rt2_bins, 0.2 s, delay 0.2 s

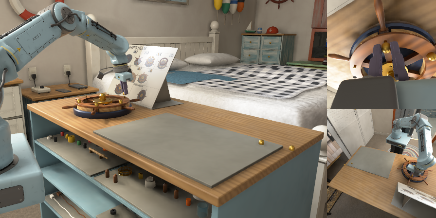R 620 413 79, 14 -2 -99, -7 -100 1, 15. Base. Camera 95 -767 332, 51 82 -25, 85 -53 1

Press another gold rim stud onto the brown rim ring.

0 128 128 124 128 128 128 255 128 128 128
